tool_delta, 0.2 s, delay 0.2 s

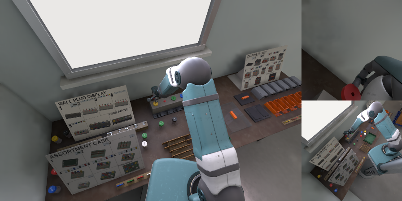R 29 783 578, -1 100 1, -25 -1 97, 17, tips 17 24 106, 17 68 107, 7 45 65. Base. Camera 910, 0 82 58, 100 0 0

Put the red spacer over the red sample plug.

R423477507501500516496t500501499i500496499m500500500 B500500500
